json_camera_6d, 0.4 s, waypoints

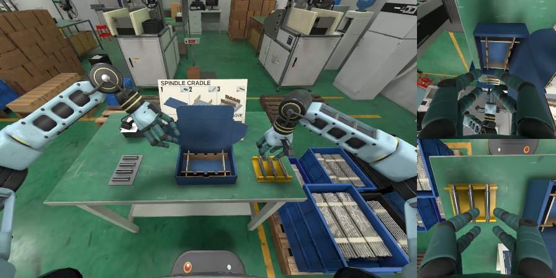R 234 59 539, 0 68 73, -100 1 -1, 22, tips 19 -19 131, 19 19 131, -19 19 131, -19 -19 131. L -122 0 454, 55 65 52, 3 -65 76, 19, tips 19 20 131, 19 -16 131, -19 -15 131, -19 19 131. Base. Head 0 47. Camera 552, 0 -68 -73
{"right": {"position": [0.234, 0.059, 0.539], "rotation": [0.010, 0.732, -0.681, -1.000, 0.007, -0.007], "gripper": 0.022, "thumb": [0.019, -0.019, 0.131], "index": [0.019, 0.019, 0.131], "middle": [-0.019, 0.019, 0.131], "ring": [-0.019, -0.019, 0.131]}, "left": {"position": [-0.122, 0.000, 0.454], "rotation": [-0.833, 0.403, 0.378, 0.034, -0.645, 0.763], "gripper": 0.019, "thumb": [0.019, 0.020, 0.131], "index": [0.019, -0.016, 0.131], "middle": [-0.019, -0.015, 0.131], "ring": [-0.019, 0.019, 0.131]}, "base": [0.000, 0.000, 0.000], "head": [-0.002, 0.819]}

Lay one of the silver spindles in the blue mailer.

{"right": {"position": [0.232, 0.092, 0.576], "rotation": [0.010, 0.732, -0.681, -1.000, 0.008, -0.006], "gripper": 0.021, "thumb": [0.019, -0.019, 0.132], "index": [0.019, 0.019, 0.131], "middle": [-0.019, 0.019, 0.131], "ring": [-0.019, -0.019, 0.131]}, "left": {"position": [-0.155, -0.070, 0.446], "rotation": [-0.610, 0.561, 0.559, 0.006, -0.703, 0.712], "gripper": 0.019, "thumb": [0.019, 0.020, 0.131], "index": [0.019, -0.016, 0.131], "middle": [-0.019, -0.015, 0.131], "ring": [-0.019, 0.019, 0.130]}, "base": [0.000, 0.000, 0.000], "head": [-0.002, 0.819]}
